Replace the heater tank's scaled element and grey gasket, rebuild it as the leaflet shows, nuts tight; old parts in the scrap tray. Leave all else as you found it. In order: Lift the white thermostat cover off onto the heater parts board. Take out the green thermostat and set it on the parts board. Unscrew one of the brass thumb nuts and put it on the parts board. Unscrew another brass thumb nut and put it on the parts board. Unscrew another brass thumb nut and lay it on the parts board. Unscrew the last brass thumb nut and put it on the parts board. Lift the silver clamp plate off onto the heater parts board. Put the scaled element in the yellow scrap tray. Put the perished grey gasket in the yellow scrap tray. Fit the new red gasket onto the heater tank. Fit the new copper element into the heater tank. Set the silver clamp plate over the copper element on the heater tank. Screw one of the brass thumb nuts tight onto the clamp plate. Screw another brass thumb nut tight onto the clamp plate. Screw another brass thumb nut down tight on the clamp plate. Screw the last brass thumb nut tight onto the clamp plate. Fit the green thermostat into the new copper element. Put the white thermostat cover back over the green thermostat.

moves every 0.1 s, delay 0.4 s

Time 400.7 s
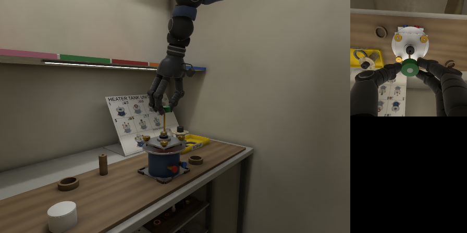C510 R492525430481596518432500427033t500473676i515528678m485527678e610404422

R500515497
R500520498e494512503
R500524499e493515504
R500524499e494517505
R500521499e495515504
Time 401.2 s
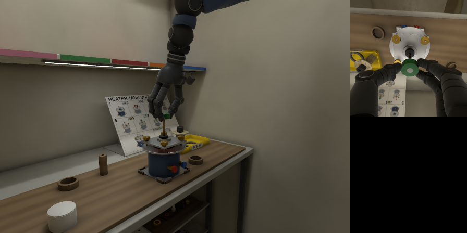C510 R492531430480597517432499427033t500473676i515528677m485527678e610408424

R500515498e496512503
R501509498e498509503
R501503498e499506502
Re499504501
hold
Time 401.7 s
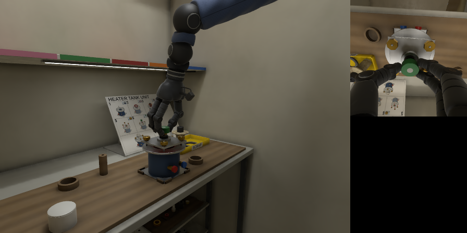C510 R492544430480597517432499427033t500473676i515528677m485527678e606414426

hold
Rt500506499i500495499m500494499
Rt500501500i500499500m500499500
Rt500499500i500502500m500502500
Rt500498500i500503500m500503500
Rt500497500i500504500m500504500
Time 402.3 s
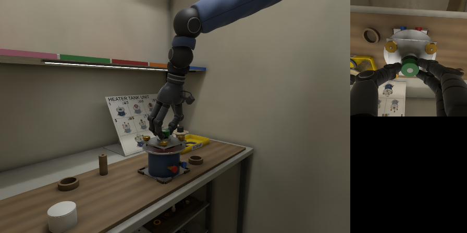C510 R492546430480596517432499427033t500473676i515528677m485527678e606416426

Rt500491500i500508500m500508500
Rt500483500i500516500m500515500
Rt500484500i500513500m500514500
hold
hold
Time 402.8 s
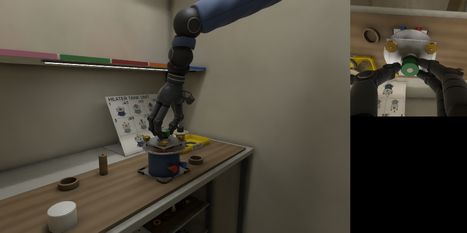C510 R492546430480596517432499427038t500470677i515531678m485530678e606416426

hold
hold
hold
hold
R500496499
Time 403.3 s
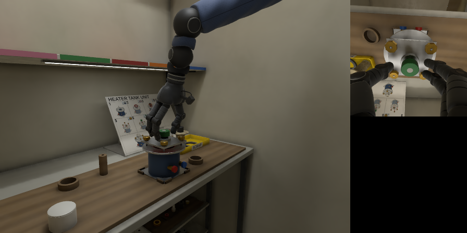C510 R492546430480596517432499427071t500452677i515546678m485546678e606416426

R500492499
R500486498
R500482498
R494480491
R483482477498500498500e479491490
R473487465498500497500e465493485
R467492459498500497500e458497483
R466498458498500497500e456502482
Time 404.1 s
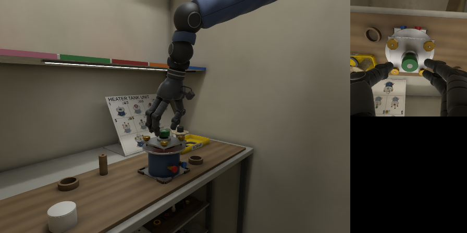C510 R492541430480596517432499427071t500452677i515546678m485546678e607414426

R467499457498500497500e456504481
R467499457498500497500e457506480
R467498458498500498500e458505478
R467498457497500497500e459506477
R467498456497500497500e458507475
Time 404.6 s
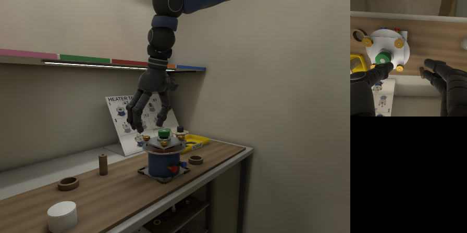C510 R478536413484598514432499427071t500452677i515546678m485546678e590410418

R467499457498500498500e459507473
R466499457498500498500e459509471
R467500458498500497500e461511470
R468504458498500497500e461513469
R470513460498500498500e462519470
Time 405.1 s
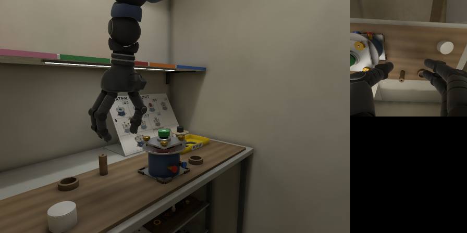C510 R460536391490599509431500427071t500452677i515546678m485546678e567411405

R473525466498500498500e465525473
R480536474498500498500
R487542483498500498500
R493541490498500498500
R497535495498500499500
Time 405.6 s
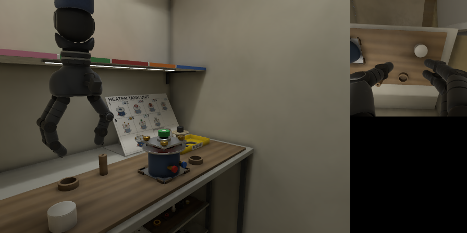C510 R442539369495600505431500427071t500452677i515546678m485546678e546416388

R499526497
R500517499e494514497
R500509499
hold
hold
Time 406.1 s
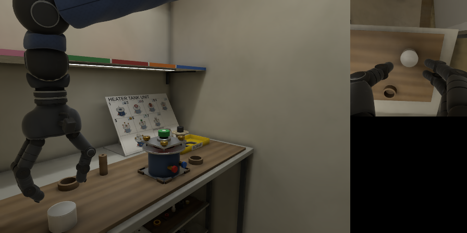C510 R435560360500600501431501427071t500452677i515546678m485546678e534433381

hold
hold
hold
hold
R500499499
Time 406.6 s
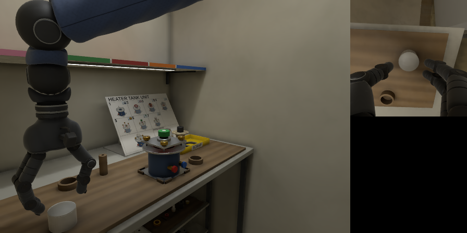C510 R435565360499600501431500427071t500452677i515546678m485546678e534436381

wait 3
R503508498500499500500
R504517497
R503520497
R501517498
R501512498
R501508499
R500503499500500500500
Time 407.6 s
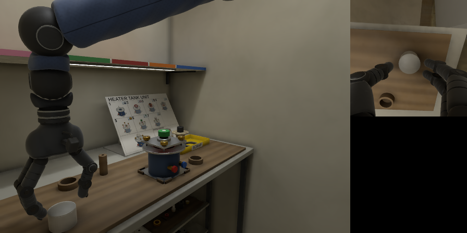C510 R435569360499600501432500427071t500452677i515546678m485546678e533438381

hold
hold
hold
Rt500505500i500495501m500495500
hold
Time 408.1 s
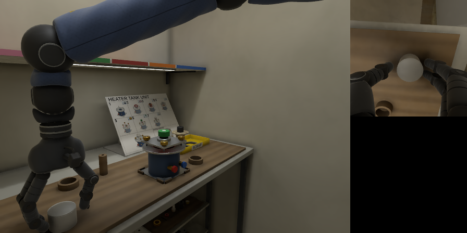C510 R436576360500600500432500427071t500452677i515546678m485546678e533443382

Rt500505500i500495500m500495500
Rt500505500i500495500m500495500
Rt500505500i500494500m500495500
Rt500505500m500494500
Rt500505500i500495500m500494500
Rt500505500i500494500m500494500
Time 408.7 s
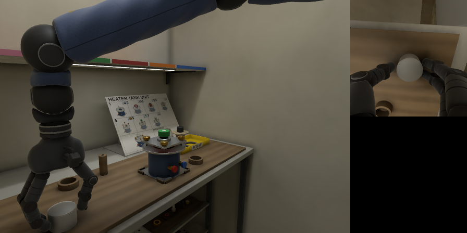C510 R436576360500600500432500427062t500457677i515541678m485541678e533443381

Rt500505499i500496499m500496499
Rt500514496i500490497m500490497
Rt500522493i500484495m500483495
Rt500524492i500482495m500482495
Rt500524492i500481495m500481495
Rt500524493
R501496499
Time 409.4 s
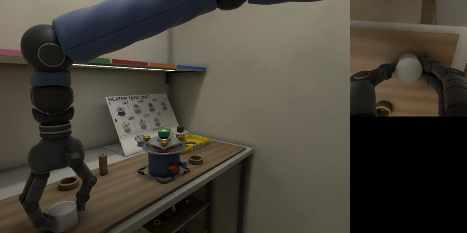C510 R436576360500600500432500427051t500463677i515535678m485535678e533443381

R501492499
R500482499e499489496
R500471499
R501459500
R504453501
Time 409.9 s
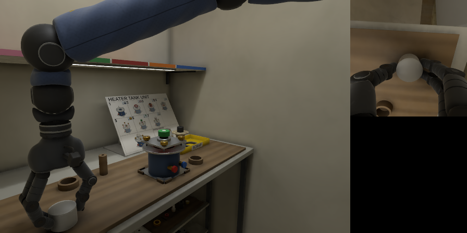C510 R436575360500600500432500427049t500464676i515535678m485535678e533443382

R505449505
R507449507e510469501
R511451512
R515453518
R521463526
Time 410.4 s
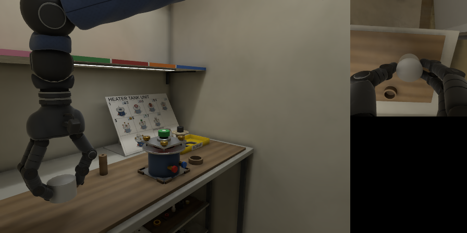C510 R437556361499600501432500427049t500464676i515535678m485535678e536431383

R526476533e525485519
R531488538e527489522
R532494540
R532498540
R532499540
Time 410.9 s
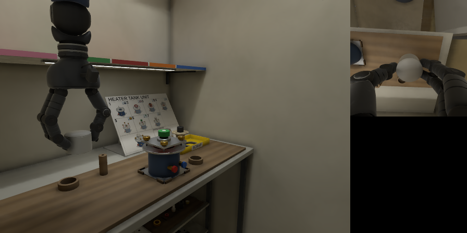C510 R445533371499600501432500427049t500464676i515535678m485535678e547415389

R532498539e527498520
R532498539e527497518
R532498539
R532499540
R532498541
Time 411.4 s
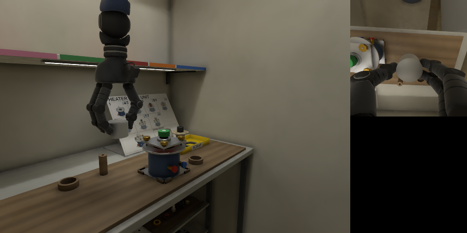C510 R463532394499600500432500427049t500464676i515535678m485535678e565411403

R531498539e526499514
R529499536e523499512
R526500531e521502511
R521503524
R513508516
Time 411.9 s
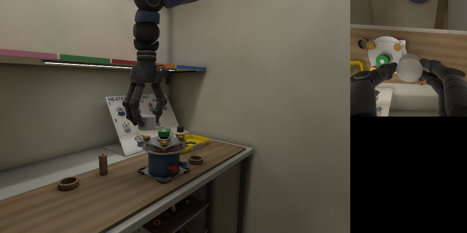C510 R480531416499600500432499427049t500464676i515535678m485535678e583410414

R506509507
R502505501
R501500499
R501499498501500500500
hold
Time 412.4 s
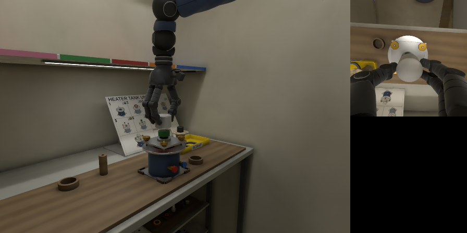C510 R491534430499600500432500427049t500464676i515535678m485535678e594410420

hold
hold
hold
hold
R500498498
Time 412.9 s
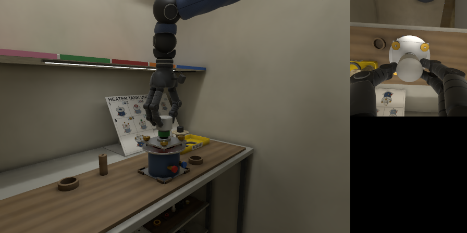C510 R492536430500600501432500427049t500464676i515535678m485535678e595411420

hold
R500498498
R500498498
hold
R500499498
R500503498499500500500
R499508499498501500500
R499510500498501499500
R498510500497500497500
R497509501496500495500
R497508500496500495500
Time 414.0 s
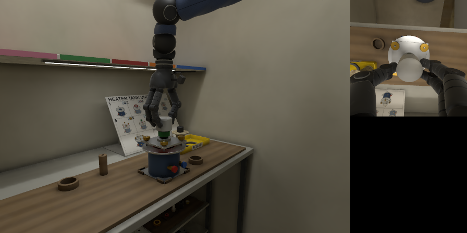C510 R492537430500600500432500427049t500464676i515535678m485535678e594411420

R498505499498500497500
R500503499
R502501498
R503499497501500501500
R502499497502500502500
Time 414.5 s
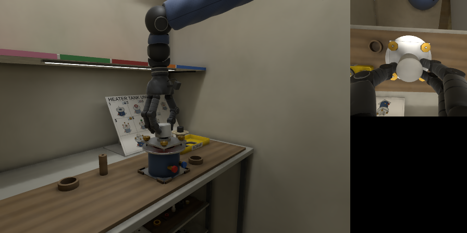C510 R490543431506600493431499427049t500464676i515535678m485535678e587416419

R502500497503500503500
R502501497504500504500
R501501497504500505500
R500502497e508513508
R500503498e503517507
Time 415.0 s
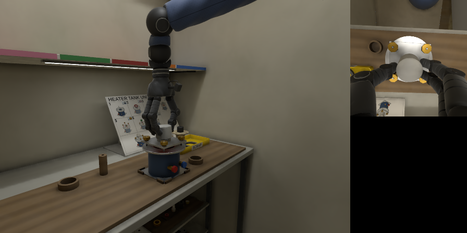C510 R491544431505600495431500427049t500464676i515535678m485535678e588417420

R500504499
R500502499
R500501498
hold
hold
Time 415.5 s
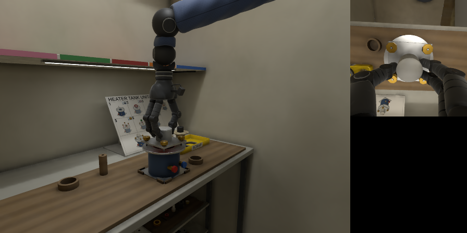C510 R492546430500600499431499427049t500464676i515535678m485535678e593420423

hold
Rt500512497i500490498m500490498
Rt500500501i500499500m500499500
Rt500498500i500501500m500501500
Rt500498500i500503500m500503500
Rt500497499i500504500m500504500
Rt500493500i500508500m500508500
Rt500484500i500515500m500515500
Rt500486500
